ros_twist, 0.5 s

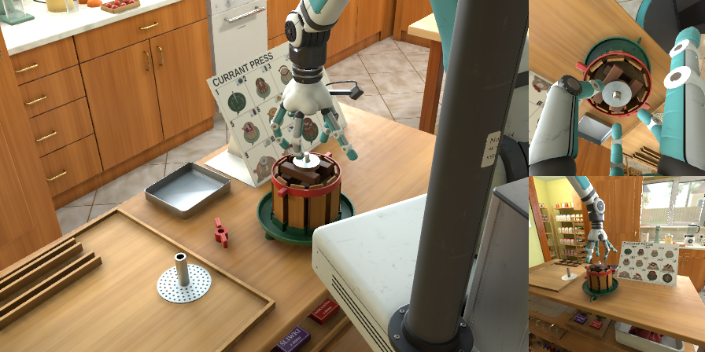R 551 22 228, 0 0 -100, -15 99 0, 71, tips 0 -44 147, 109 -35 133, 26 35 147, -26 35 147, -111 -36 131. Base. Camera -372 504 847, 77 -32 -56, -40 -92 -3

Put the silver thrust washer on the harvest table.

twist: {linear: {x: -0.001, y: -0.001, z: -0.069}, angular: {x: 0.00, y: 0.00, z: 0.00}}
gripper: {position: 0.060}
thumb: {thumb_x: 0.000, thumb_y: 0.013, thumb_z: 0.000}
index: {index_x: 0.000, index_y: 0.000, index_z: 0.000}
middle: {middle_x: -0.007, middle_y: -0.010, middle_z: 0.000}
ring: {ring_x: 0.005, ring_y: -0.007, ring_z: 0.000}
little: {little_x: 0.000, little_y: 0.000, little_z: 0.000}
cmd_vel: {linear: {x: 0.000, y: 0.000}, angular: {z: 0.000}}
